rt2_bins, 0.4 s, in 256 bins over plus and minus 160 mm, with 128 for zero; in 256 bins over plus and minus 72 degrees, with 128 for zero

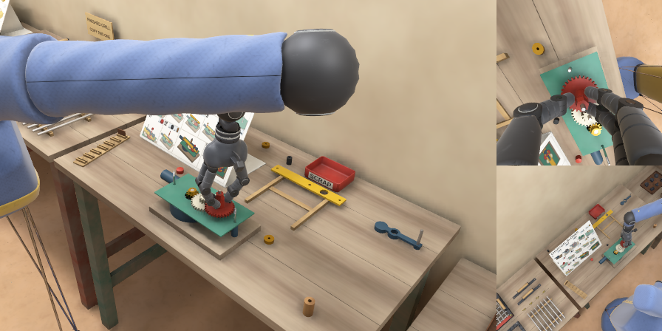R 555 -299 114, -7 3 -100, -95 29 7, 15, tips 0 -19 176, 15 18 178, -15 19 178. Base. Camera -59 -1086 889, 55 62 -56, 76 -65 4

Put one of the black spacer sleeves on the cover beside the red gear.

0 128 128 128 128 128 128 194 128 120 129 128 136 128 128 135 128 128 128 128
